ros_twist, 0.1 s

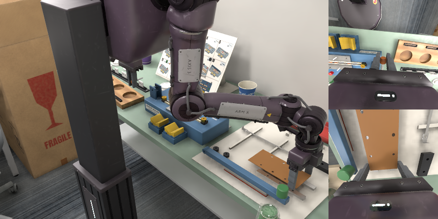R 317 -431 42, 0 0 -100, 100 -6 0, 81. L 249 295 146, 0 0 -100, 5 100 0, 17. Base. Camera -478 -742 779, 56 65 -52, 73 -68 -6

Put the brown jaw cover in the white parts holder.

right_twist: {linear: {x: -0.005, y: 0.006, z: -0.030}, angular: {x: 0.00, y: 0.00, z: 0.00}}
right_gripper: {position: 0.071}
left_twist: {linear: {x: 0.000, y: 0.000, z: 0.000}, angular: {x: 0.00, y: 0.00, z: 0.00}}
left_gripper: {position: 0.000}
cmd_vel: {linear: {x: 0.000, y: 0.000}, angular: {z: 0.00}}
